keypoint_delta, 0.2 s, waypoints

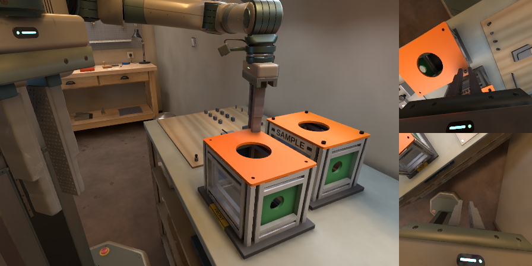R -152 149 193, 0 100 0, -32 0 -95, 20. L 140 236 567, 0 100 0, -8 0 100, 17. Base. Camera 422, -1 41 91, 100 3 0

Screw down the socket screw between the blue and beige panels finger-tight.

R500500500 L500500501481500491521500507 B500500500
